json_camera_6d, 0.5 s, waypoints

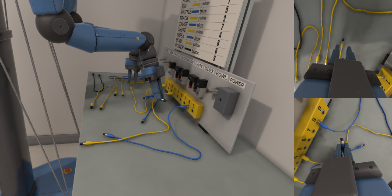R 50 -8 734, 26 96 14, -53 26 -80, 13. L -85 -104 1022, -15 83 53, 97 1 26, 24. Base. Camera 362, 12 -92 -38
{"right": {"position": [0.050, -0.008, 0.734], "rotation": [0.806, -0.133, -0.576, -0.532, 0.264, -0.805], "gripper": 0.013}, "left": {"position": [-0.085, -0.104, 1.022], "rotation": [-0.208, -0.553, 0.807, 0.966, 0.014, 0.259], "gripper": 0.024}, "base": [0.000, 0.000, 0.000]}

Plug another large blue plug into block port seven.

{"right": {"position": [0.092, -0.011, 0.754], "rotation": [0.944, -0.313, -0.100, 0.030, 0.386, -0.922], "gripper": 0.000}, "left": {"position": [-0.085, -0.104, 1.022], "rotation": [-0.208, -0.553, 0.807, 0.966, 0.014, 0.259], "gripper": 0.024}, "base": [0.000, 0.000, 0.000]}
